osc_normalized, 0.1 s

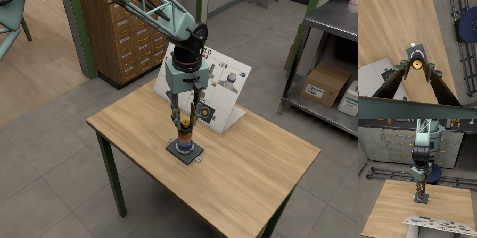R 920 19 167, 0 0 -100, -88 47 0, 45. Camera 354 -473 897, 53 49 -69, 68 -73 0

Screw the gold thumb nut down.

[-0.003, -0.003, 0.001, 0.000, -0.001, 0.187, 0.49]
